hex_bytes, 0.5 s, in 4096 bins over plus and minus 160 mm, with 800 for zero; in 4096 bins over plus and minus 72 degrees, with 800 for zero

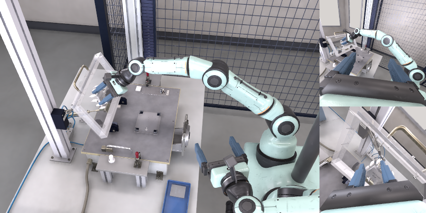R -257 898 901, -76 64 -11, -52 -50 69, 44. L 156 715 516, -21 15 97, 98 -2 22, 94. Camera 1184, 0 73 69, 100 0 0

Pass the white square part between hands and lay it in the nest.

75A7C777A860750606882800800800800800800000
